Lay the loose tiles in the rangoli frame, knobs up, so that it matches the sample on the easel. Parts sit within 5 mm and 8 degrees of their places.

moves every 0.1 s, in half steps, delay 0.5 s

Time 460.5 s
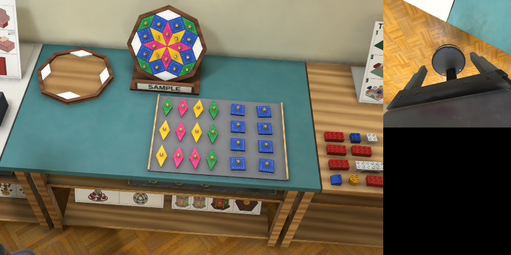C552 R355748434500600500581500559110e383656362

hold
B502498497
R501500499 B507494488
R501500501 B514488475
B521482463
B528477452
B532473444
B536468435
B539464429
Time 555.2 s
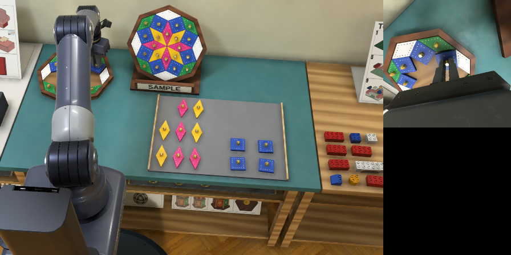C552 R415816567500600500595500468011e421714495

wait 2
R499500499500504500500
R499504499500508500500
R499508499
R499510499
R501510499
R506508500
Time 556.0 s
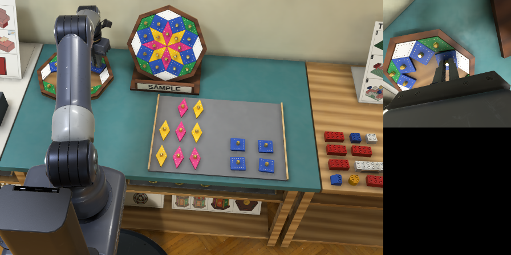C552 R415816567500600500595500468011e421714495

R506504500
hold
hold
R501498499500500500515
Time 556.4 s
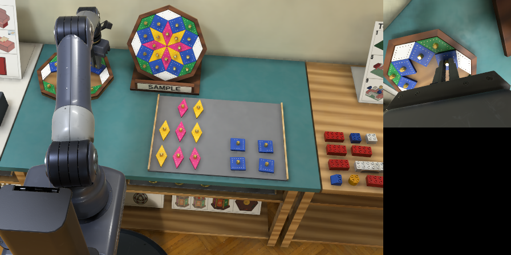C552 R415817567500600500594500465011e421715495

R501498499500500500512
hold
hold
R501496499
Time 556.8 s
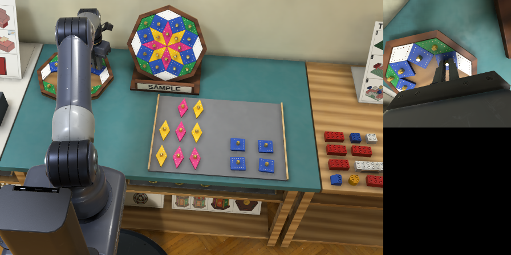C552 R415819568500600500594500465011e421716495

R500482500
R500468497
R504466483500498500500
R509470468500496500504
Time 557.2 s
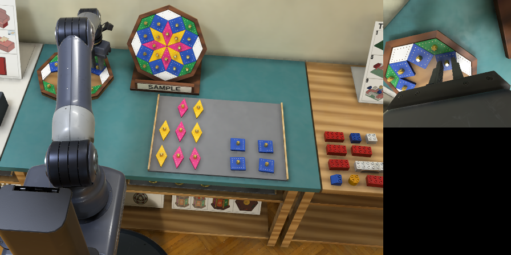C552 R415819568500600500594500465023e421716496

R516470448500496500500
R521470430500494500500
R532478415500494500500
R545488406500494500500
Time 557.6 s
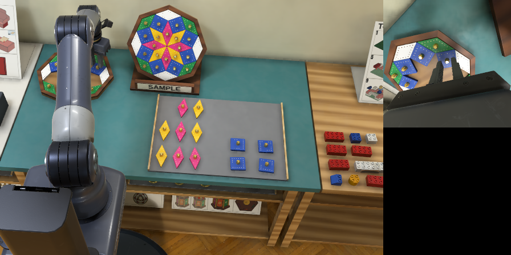C552 R415815567500600500594500465023e421714495

R558494408500494500500
R564498413499492501500
R571498418497492500500
R575498422499494499500
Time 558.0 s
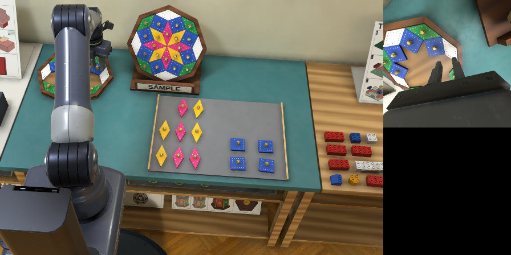C552 R419809555500600500595500469027e423701489

R581500425500494500500
R585500430500494500500
R589500437500494500500
R590498441499494499500
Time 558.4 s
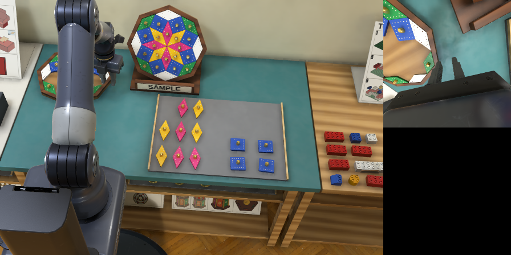C552 R430808538500600500596501473027e429687480

R595500444499492499500
R595502447500492500500
R594502449500494500500
R594500449499494499500
